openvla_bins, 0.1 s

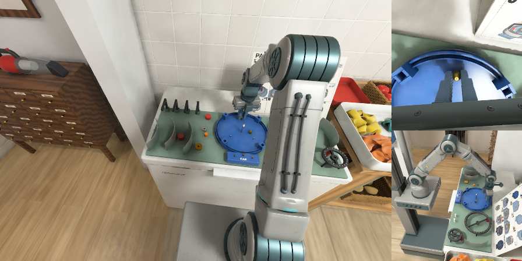R 228 -69 840, 0 62 79, 99 -10 8, 13. Base. Camera 660, 0 -62 -78

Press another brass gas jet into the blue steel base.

128 128 128 128 128 128 0 128 128 128
